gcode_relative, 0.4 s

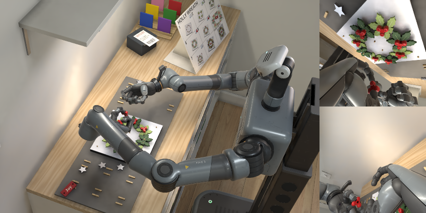R 588 -45 155, 8 100 -1, 96 -8 -26, 18, tips 17 22 108, 26 70 109, 6 44 75, -13 40 67. L 582 24 159, -14 -99 4, 67 -7 74, 9, tips 18 -28 108, 25 -62 109, 6 -44 67, -13 -42 59. Base. Camera 241 1154 1486, 12 -67 -73, -96 -26 7

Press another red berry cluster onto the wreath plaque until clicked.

T1 G91 G1 X-2.4 Y-26.5 Z-3.3 A-13.9 B-2.1 C4.3 S18.7
T2 G91 G1 X5.8 Y14.8 Z-4.4 A6.9 B-16.2 C-17.1 S5.4
